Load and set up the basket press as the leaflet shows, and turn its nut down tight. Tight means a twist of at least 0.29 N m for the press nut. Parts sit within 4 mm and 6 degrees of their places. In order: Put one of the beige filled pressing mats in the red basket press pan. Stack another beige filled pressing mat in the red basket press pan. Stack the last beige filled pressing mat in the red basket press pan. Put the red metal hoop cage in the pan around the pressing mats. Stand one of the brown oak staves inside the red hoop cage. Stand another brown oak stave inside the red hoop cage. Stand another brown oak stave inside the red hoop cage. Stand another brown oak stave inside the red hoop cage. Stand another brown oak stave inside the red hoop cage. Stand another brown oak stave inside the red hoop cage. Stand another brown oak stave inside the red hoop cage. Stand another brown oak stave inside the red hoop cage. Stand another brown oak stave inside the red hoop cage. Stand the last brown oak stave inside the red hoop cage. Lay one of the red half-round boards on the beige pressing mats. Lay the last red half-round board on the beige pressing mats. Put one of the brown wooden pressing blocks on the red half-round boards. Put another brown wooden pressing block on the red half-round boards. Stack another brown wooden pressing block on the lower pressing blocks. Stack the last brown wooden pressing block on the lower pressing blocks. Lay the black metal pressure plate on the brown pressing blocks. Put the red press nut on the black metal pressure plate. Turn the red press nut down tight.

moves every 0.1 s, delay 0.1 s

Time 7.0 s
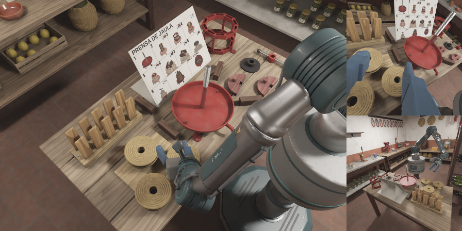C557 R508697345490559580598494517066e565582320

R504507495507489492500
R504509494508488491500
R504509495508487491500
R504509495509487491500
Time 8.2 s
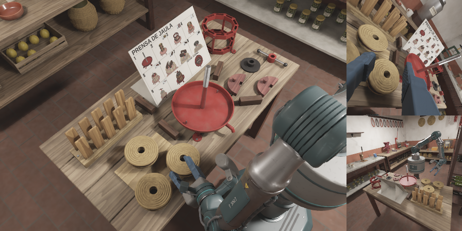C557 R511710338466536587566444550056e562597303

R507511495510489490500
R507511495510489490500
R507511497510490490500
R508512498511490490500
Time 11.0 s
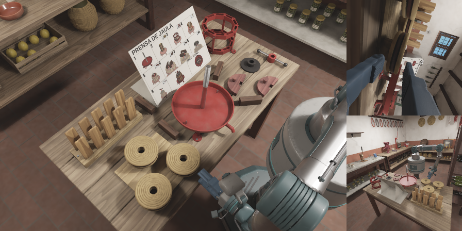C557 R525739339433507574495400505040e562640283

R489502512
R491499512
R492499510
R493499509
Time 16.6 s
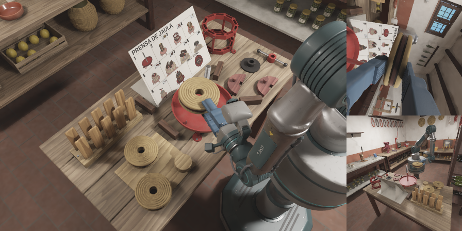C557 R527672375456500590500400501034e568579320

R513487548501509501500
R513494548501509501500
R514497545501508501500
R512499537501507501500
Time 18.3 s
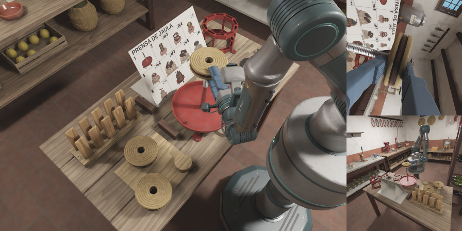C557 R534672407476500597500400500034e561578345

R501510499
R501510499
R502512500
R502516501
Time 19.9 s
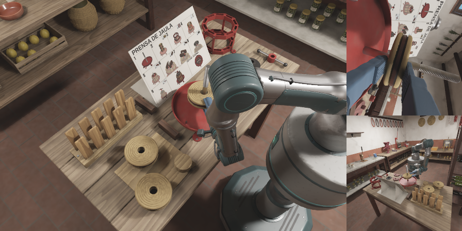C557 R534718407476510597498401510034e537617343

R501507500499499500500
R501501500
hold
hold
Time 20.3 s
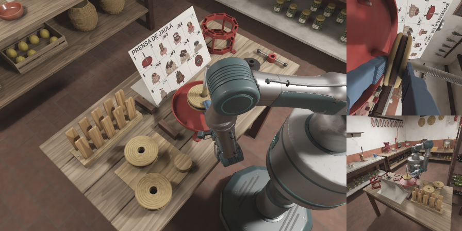C557 R534721408475513596497401512033e536620343

R502501500
R502503501
R503504501
R503503501501501501500
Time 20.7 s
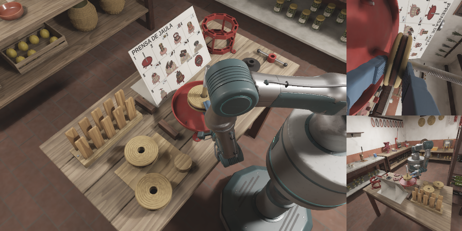C557 R535723408475512596497401512033e535621343

R502502500
R501500500501500500500
hold
hold
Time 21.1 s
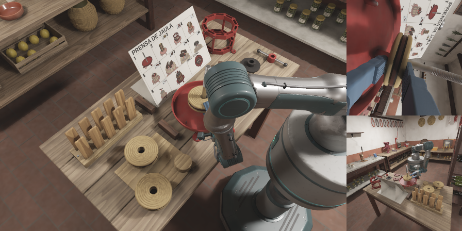C557 R535724408476512596497401512033e535623343

R502498500500500500514
R502498500500500500505
hold
R501498500
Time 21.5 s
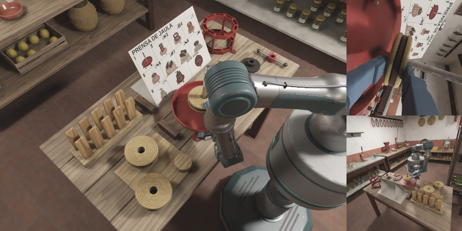C557 R535724408476513596497401512039e535623343

hold
hold
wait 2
R501496500501500501504
hold
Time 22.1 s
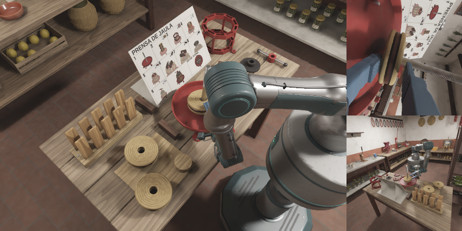C557 R535725408476513596497401512044e535623343

hold
hold
hold
hold
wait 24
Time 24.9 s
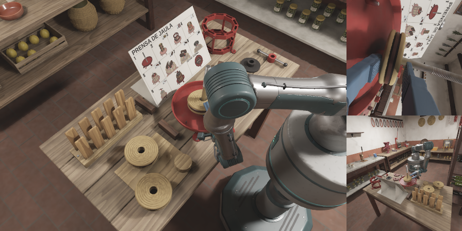C557 R535724408476512596497401512044e535623343

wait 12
R501497500500500500515
R502497500499500500500
R502498500498500500500
R502499500497500500486
R502499497497500499500
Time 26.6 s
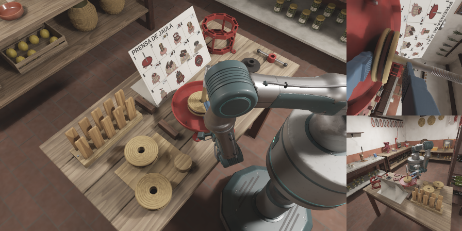C557 R535724408476513596497401513060e535622343

R503499494497500499500
R504497491498500500500
R505495488497500500500
R505495487497500499500
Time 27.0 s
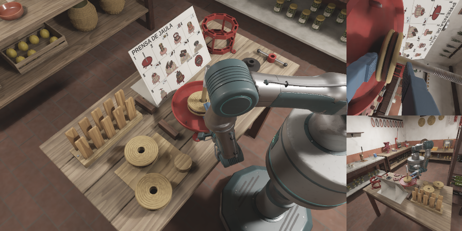C557 R535725407476517596497401517052e536621342

R504496488496500498500
R505497488496500498500
R503498490496500499500
R502499492496500500500
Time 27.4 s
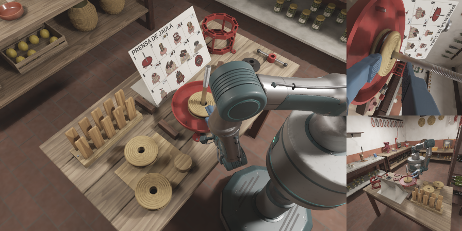C557 R537724402476521595495402520046e538617337

R502497493497500500500
R503495494
R503493495
R503492496
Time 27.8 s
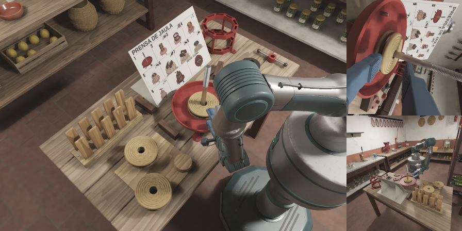C557 R537723398476525594494403524046e539614334

R502491496501500500500
R502487494502500500503
R503482491502500500500
R503480491502500501500
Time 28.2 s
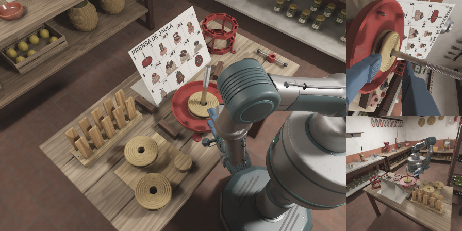C557 R538720396476524594494403523046e541611332

R503483493502501501495
R503489495
R502494498501500500500
R502498500501500500505
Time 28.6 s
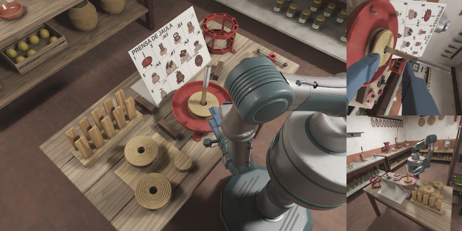C557 R539713393477521595495402521048e545605328

R501499501501500500515
R501499500
hold
R502499500500500501489
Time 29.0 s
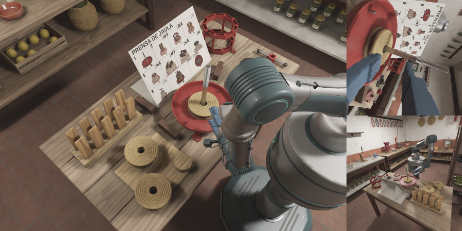C557 R539713393477520595495402520055e545606328

hold
R501499500
hold
hold
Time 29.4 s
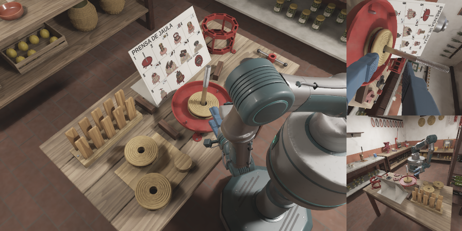C557 R539713393476520595496402520045e545606328

R501499494500499500496
R499499487500497500500
R496500477501495500500
R494501469501493501500
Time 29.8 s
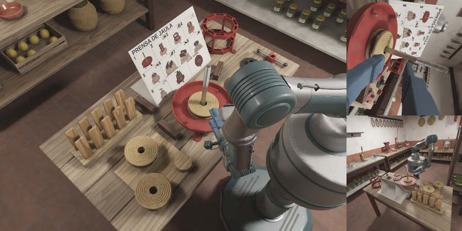C557 R538713390474520595495402519040e545606325

R492500458502491501500
R490500451502489501500
R489501448502489501500
R488502449502489501500
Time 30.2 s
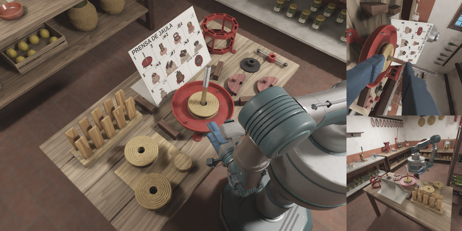C557 R535714373462517591494402516040e551608309

R485504450502489501500
R481507450502488501500
R478508452502488501500
R476508453502488502500
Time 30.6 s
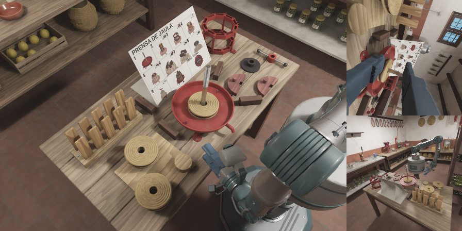C557 R528716351448514584493401512040e560612294

R474510455501489502500
R473511455501489502500
R473513455501488502500
R474516455502488502500
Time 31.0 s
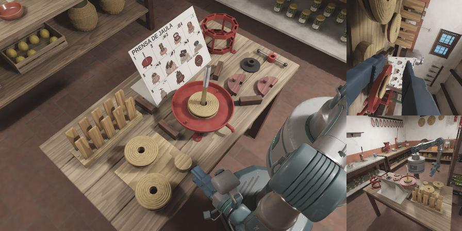C557 R517720331435510575494401508040e564619286

R473521459502489501500
R474526464501491501500
R478528474500493501500
R484528483500494501500
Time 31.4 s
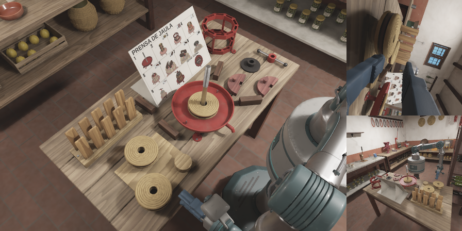C557 R506730313425507566495400505040e565632281

R490522492
R494514496500497500500
R497505498
R500501500500499500500
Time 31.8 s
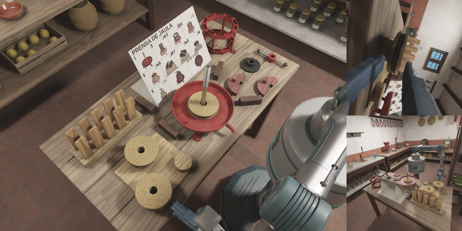C557 R501739308421506561496400504040e564642281

hold
hold
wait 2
R500498501
hold
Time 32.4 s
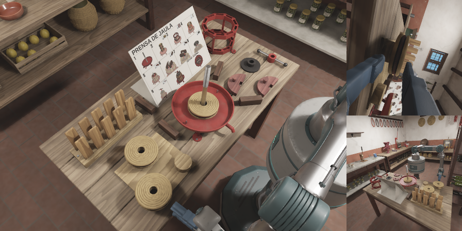C557 R500740308421506561495400504040e564643281

hold
R501499500
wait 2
R497499503
R494500507500500501500
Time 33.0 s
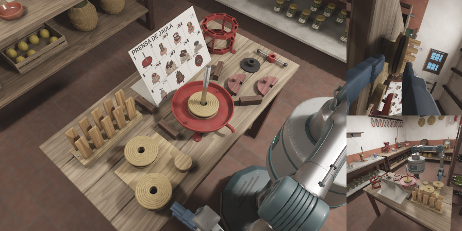C557 R500740308421506561495400504040e563643281

R491500510
R490500510
R489499510
R489499510
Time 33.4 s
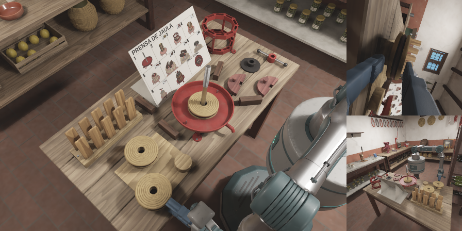C557 R495741312421505561496400504040e560644284

R490498509
R492498508
R496498505
hold
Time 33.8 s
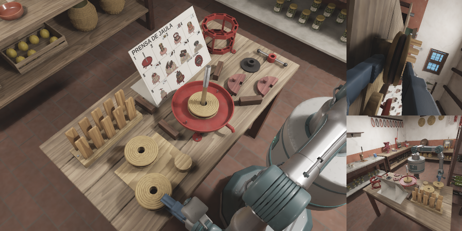C557 R491740315421505561496400504040e557644288

hold
hold
hold
R501498500500501500460
hold
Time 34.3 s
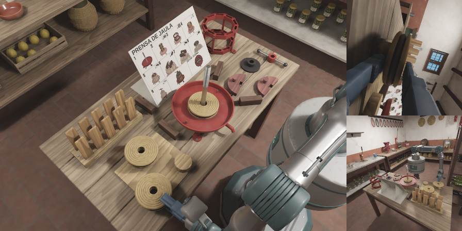C557 R491740316421505561496400504040e556644288

hold
hold
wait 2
R501494500
R501488500
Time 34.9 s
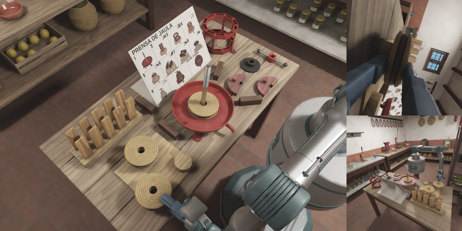C557 R491740315421505562496400504033e556644288

R501479500501500501500
R502473502
R504464505501501502500
R507456511501503502500
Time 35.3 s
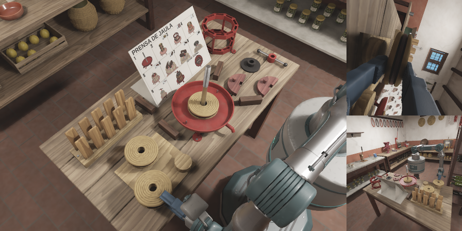C557 R491732316421506561495400503033e557637288

R513453518502504502500
R518455524502506502500
R521458528502507502500
R522461530501508502500
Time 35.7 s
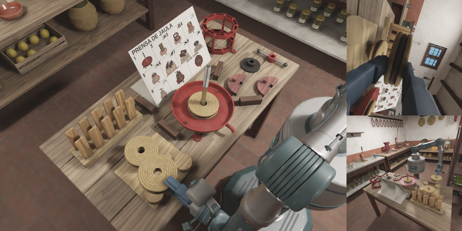C557 R497714324425504566497400503033e559620292

R524462532501508502500
R525462533502509502500
R525462534502509502500
R523462535501508502500
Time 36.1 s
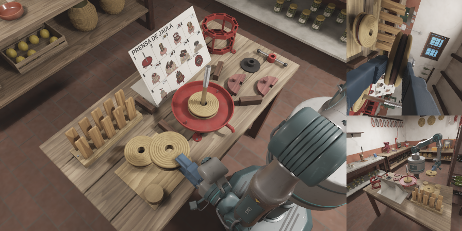C557 R506698338433503574498400502033e561605298

R523463536501508501500
R523464535502508501500
R523464533502509502500
R524464533502509502500
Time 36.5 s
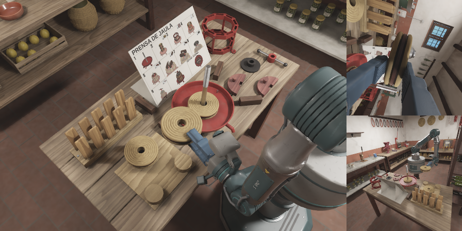C557 R515683353442502581499400502033e565590307

R525466536501509501500
R525469538501508501500
R523476543502509501500
R521484547502510501500
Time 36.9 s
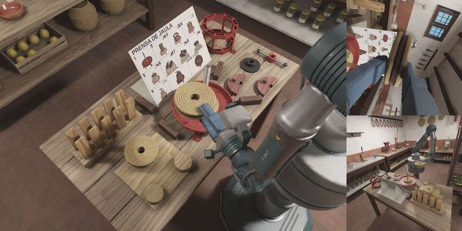C557 R525670368452501588500400501033e571577318

R517493551501510501500
R514498552501510501500
R513501549501509500500
R512501544501508500500
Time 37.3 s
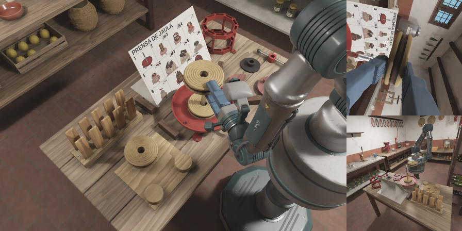C557 R531668390465501594500400501033e568574332

R512500536501507501500
R511500528501506501500
R507500519501504500500
R505499513
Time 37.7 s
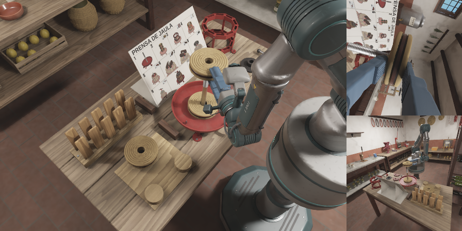C557 R535669405474501597500400501033e564575343

R503499507
hold
R501498500501501501500
hold
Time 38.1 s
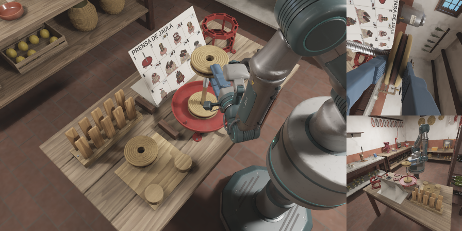C557 R536669407475501597500400501033e563575345

hold
R501502500
R501506500502499500500
R501509500
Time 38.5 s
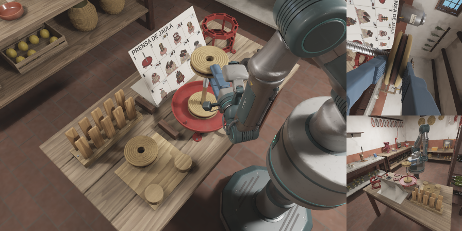C557 R535670407476500597501400500033e563576345

R502510501
R502510501
R502510501
R502510500
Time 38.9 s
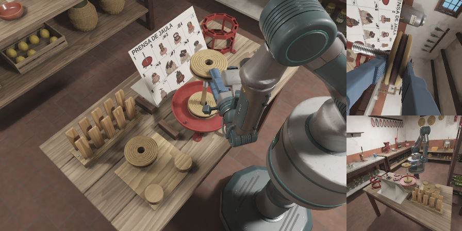C557 R535675407475499597500400499033e558581345

R502511500
R502517500
R502524501
R502529501
